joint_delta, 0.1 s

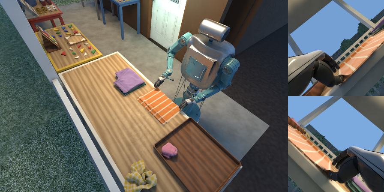R joints -6 39 -39 112 -76 -37 102, 428 -187 830, 71 10 -70, 69 11 72, 22, tips 15 28 124, 22 65 126, 4 65 125. L joints -23 1 -9 113 -19 -1 16, 415 155 829, 71 -11 -70, -69 10 -71, 23, tips 15 -28 124, 21 -66 125, 4 -66 125. Torso joints 328. Base. Camera 1215 565 1970, -41 -49 -77, -80 60 4

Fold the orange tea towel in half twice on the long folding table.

R492509504504492499512499t500500500i500500500m500500500 L491506504506503504503499t500500500i500500500m500500500 B500500500
